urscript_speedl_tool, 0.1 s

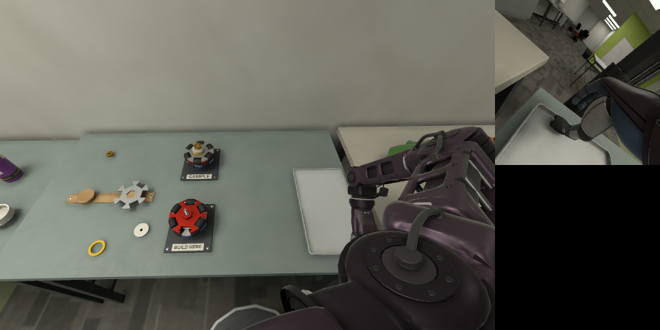R 337 635 222, -1 97 -26, -2 -26 -97, 36, tips 13 15 104, 19 63 105, 5 63 105, -8 34 55, -18 33 50. Base. Head -31 50. Camera 690, 0 77 64, 100 0 0

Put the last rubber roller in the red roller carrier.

speedl(in_tool([0.000, 0.000, 0.000, 0.00, 0.00, 0.00]), a=5)
rq_move(141)
set_thumb([0.000, 0.000, 0.000])
set_index([0.000, 0.000, 0.000])
set_middle([0.000, 0.000, 0.000])
set_ring([0.000, 0.000, 0.000])
set_little([0.000, 0.000, 0.000])
set_base([0.000, 0.000, 0.00])
set_head([0.00, 0.00])
